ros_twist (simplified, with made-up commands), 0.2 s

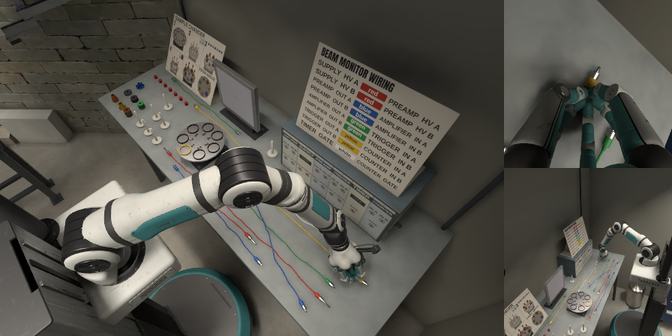R 564 -409 19, 1 -53 -85, -95 26 -17, 10, tips 0 -13 146, 13 -4 146, 8 10 147, -8 10 147, -10 -4 146. Base. Camera 186 -435 1064, 34 46 -82, 74 -67 -7

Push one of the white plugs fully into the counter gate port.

twist: {linear: {x: -0.021, y: -0.071, z: 0.002}, angular: {x: 0.00, y: 0.00, z: 0.00}}
gripper: {position: 0.009}
thumb: {thumb_x: 0.000, thumb_y: 0.000, thumb_z: 0.000}
index: {index_x: 0.000, index_y: 0.000, index_z: 0.000}
middle: {middle_x: 0.000, middle_y: 0.000, middle_z: 0.000}
ring: {ring_x: 0.000, ring_y: 0.000, ring_z: 0.000}
little: {little_x: -0.006, little_y: 0.000, little_z: 0.005}
cmd_vel: {linear: {x: 0.000, y: 0.000}, angular: {z: 0.00}}
